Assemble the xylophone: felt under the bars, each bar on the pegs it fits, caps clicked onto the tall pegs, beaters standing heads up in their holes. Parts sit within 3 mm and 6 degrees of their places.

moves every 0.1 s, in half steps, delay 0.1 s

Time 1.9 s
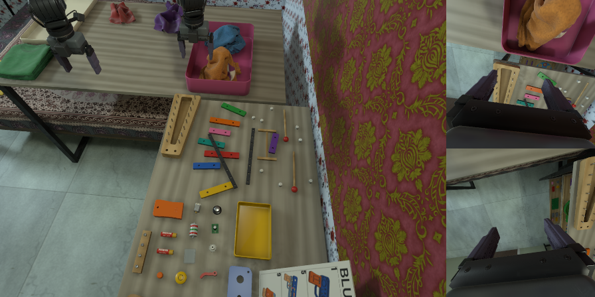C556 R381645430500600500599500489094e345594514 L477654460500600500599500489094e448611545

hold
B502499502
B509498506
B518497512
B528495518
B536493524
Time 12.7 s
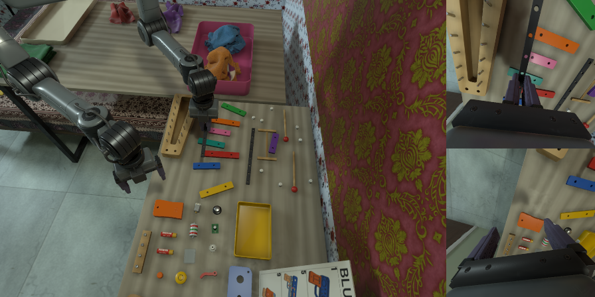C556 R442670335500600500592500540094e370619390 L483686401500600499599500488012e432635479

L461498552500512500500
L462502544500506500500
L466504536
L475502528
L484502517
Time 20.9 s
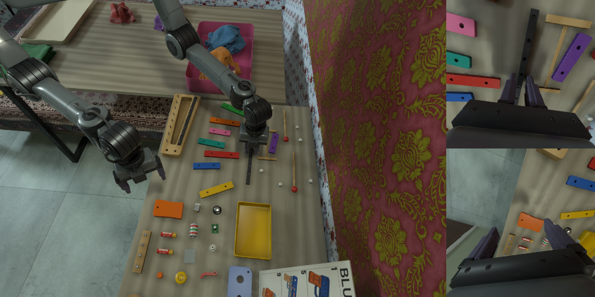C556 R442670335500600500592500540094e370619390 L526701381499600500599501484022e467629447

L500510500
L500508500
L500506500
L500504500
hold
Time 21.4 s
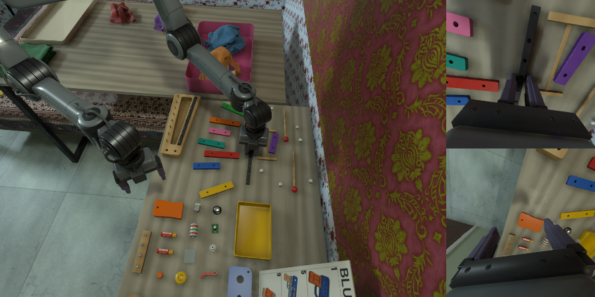C556 R442670335500600500592500540094e370619390 L526703381499600500599501484022e467629447

hold
L500500500500500500478
hold
hold
hold
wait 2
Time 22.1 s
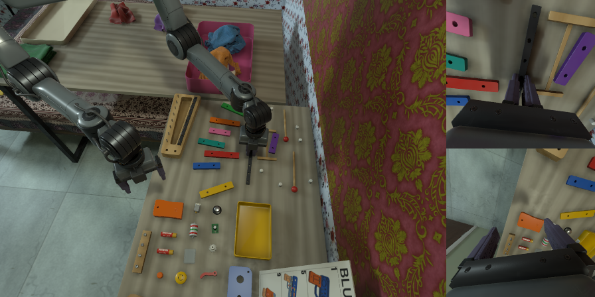C556 R442670335500600500592500540094e370619390 L526703381499600500599500484012e467629447

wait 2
L500488500
L500472500
L496456501
L489446505
L471450516
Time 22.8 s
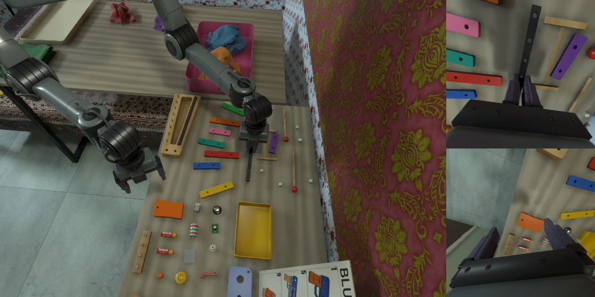C556 R442670335500600500592500540094e370619390 L525694382500600500599500484012e464630448

L452458528
L436466532
L431468534
L429470536
L429476536
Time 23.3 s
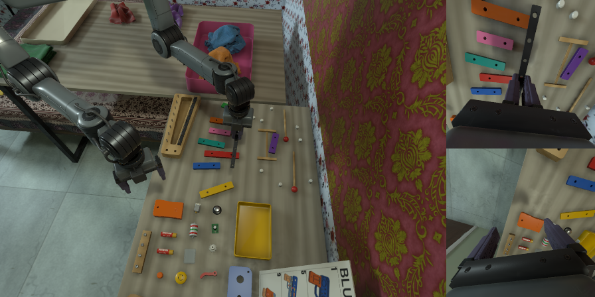C556 R442670335500600500592500540094e370619390 L509684390500600499599500484012e449635458

L428486539500498500500
L426494539
L426500539501498502500
L426500539501496502500
L428500539
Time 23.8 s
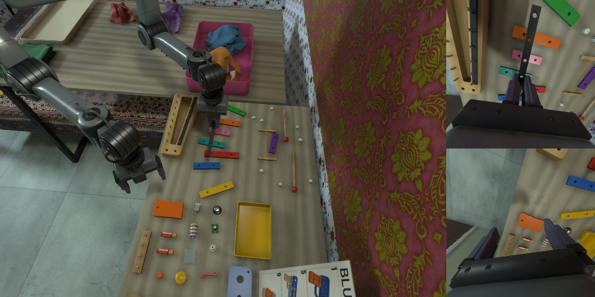C556 R442670335500600500592500540094e370619390 L488681401500600499599500487012e435636474

L428500539501498502500
L428502539501498502500
L426502541500498500500
L428500541500498500500
L430502540501496502500
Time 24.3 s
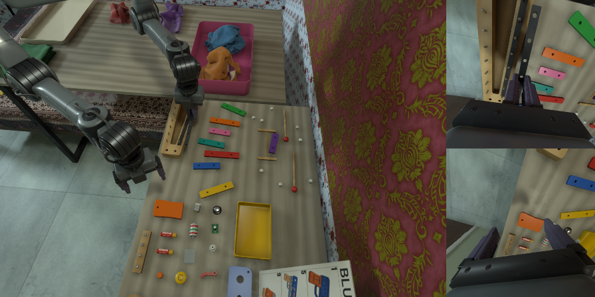C556 R442670335500600500592500540094e370619390 L468681412500600499599500489012e427632492

L431508536
L436518532
L449532527500500500500
L464540518
L476534511
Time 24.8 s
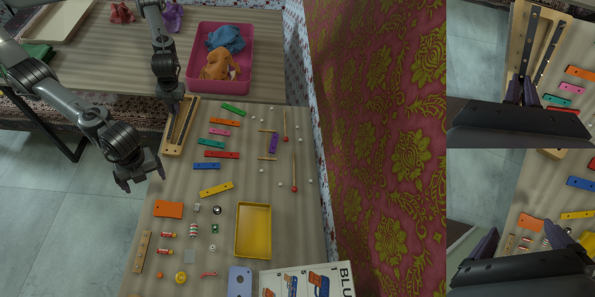C556 R442670336500600500592500540094e370619390 L452688420500600500600500490012e431627508

L483522507
L492510502
hold
hold
hold
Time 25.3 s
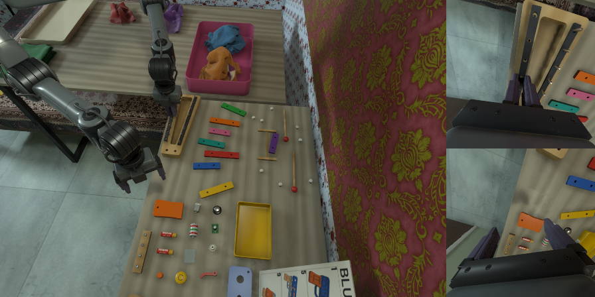C556 R442670335500600500592500540094e370619390 L450691421499600500600500490012e433626509

hold
L500502500
L502504499
L502506499500498500500
L500506500
L500508500
L500510500
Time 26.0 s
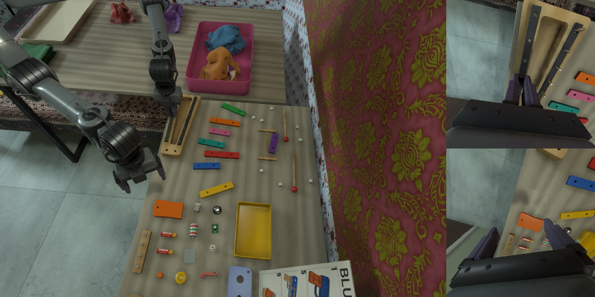C556 R442670335500600500592500540094e370619390 L450692421500600500600500491012e434626509

L500510500
L500510500
L500510500
L500508500
hold
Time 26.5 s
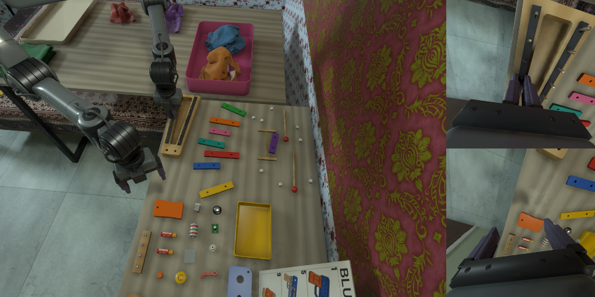C556 R442670335500600500592500540094e370619390 L450695421500600500600500491012e435626509

L500502500
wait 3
L500500500500500500515
L500500500500500500510
hold
hold
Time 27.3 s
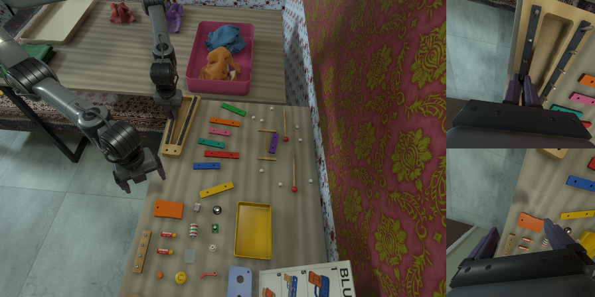C556 R442670335500600500592500540094e370619390 L450696421500600500600500491019e435626509

hold
hold
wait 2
L500486500
L500470500
L502456499500498500500
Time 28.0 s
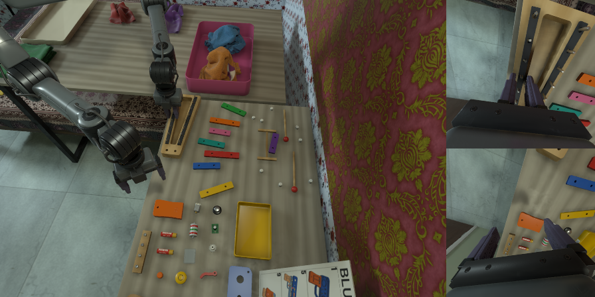C556 R442670335500600500592500540094e370619390 L450692421500600500600500491022e433626509

L507452496500492500500
L515470487500482500500
L522490481500472500504
L525498478500468500500
L525500478502468499503
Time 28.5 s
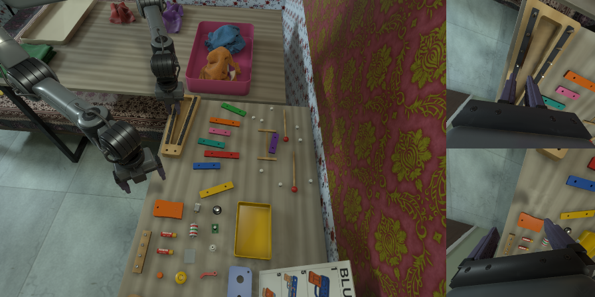C556 R442670335500600500592500540094e370619390 L455686417499600499599501511024e430628505

L528502480502468499500
L528504480500466500500
L528504480500466500500
L528504480500468500504
L528504480500468500500
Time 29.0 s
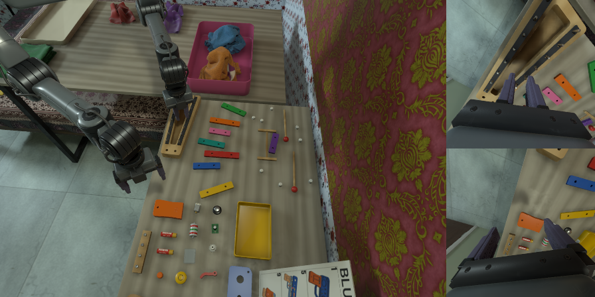C556 R442670335500600500592500540094e370619390 L463687412499600500591501542025e432631497

L526504480499466498506
L526502480499466498500
L528502482500468500507
L528502480500468500500
L525504478500466500500
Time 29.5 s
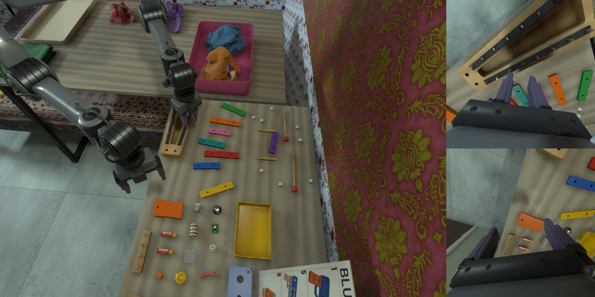C556 R442670335500600500592500540094e370619390 L470687407500600500573500568032e435633490

L528504480500466500500
L528504480500468500500
L526504480500468500500
L526502480499466498500
L528502480499466498500
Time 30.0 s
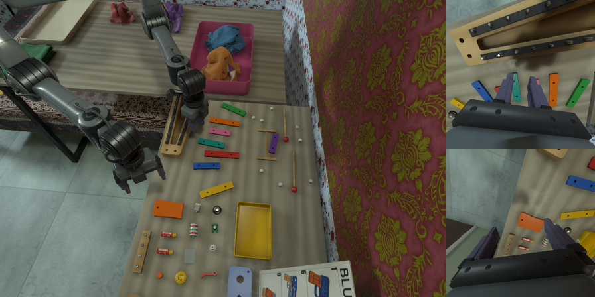C556 R442670335500600500592500540094e370619390 L477688401500600500547500588032e439635482

L530504479500468500500
L529512477500472500500
L529522477500476500500
L531536477500486500500
L530546479
